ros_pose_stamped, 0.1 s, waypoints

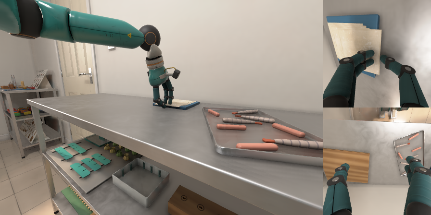R 448 -211 1112, 0 0 -100, 0 100 0, 126, tips 0 -75 146, 12 74 147, -12 74 147. L 620 285 872, 40 -4 -91, -91 7 -41, 13, tips 0 15 145, 12 -14 146, -12 -15 147. Base. Head 30 12. Camera 175 46 959, 85 49 -21, 50 -87 0
right_pose: {position: {x: 0.4479, y: -0.2111, z: 1.1122}, orientation: {x: 0.001, y: 1.000, z: 0.000, w: 0.000}}
right_gripper: {position: 0.1261}
right_thumb: {thumb_x: 0.0000, thumb_y: -0.0749, thumb_z: 0.1456}
right_index: {index_x: 0.0115, index_y: 0.0736, index_z: 0.1467}
right_middle: {middle_x: -0.0115, middle_y: 0.0736, middle_z: 0.1467}
left_pose: {position: {x: 0.6204, y: 0.2853, z: 0.8723}, orientation: {x: -0.664, y: 0.718, z: -0.154, w: 0.139}}
left_gripper: {position: 0.0126}
left_thumb: {thumb_x: 0.0000, thumb_y: 0.0152, thumb_z: 0.1453}
left_index: {index_x: 0.0115, index_y: -0.0143, index_z: 0.1464}
left_middle: {middle_x: -0.0115, middle_y: -0.0146, middle_z: 0.1465}
base: {forward: 0.0000, left: 0.0000, turn_left: 0.000}
head: {pan: 0.523, tilt: 0.208}

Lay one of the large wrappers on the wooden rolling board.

right_pose: {position: {x: 0.4483, y: -0.2110, z: 1.1121}, orientation: {x: 0.001, y: 1.000, z: 0.000, w: 0.000}}
left_pose: {position: {x: 0.6218, y: 0.2856, z: 0.8712}, orientation: {x: -0.666, y: 0.718, z: -0.150, w: 0.136}}
left_gripper: {position: 0.0041}
left_thumb: {thumb_x: 0.0000, thumb_y: 0.0102, thumb_z: 0.1453}
left_index: {index_x: 0.0115, index_y: -0.0103, index_z: 0.1464}
left_middle: {middle_x: -0.0115, middle_y: -0.0096, middle_z: 0.1465}
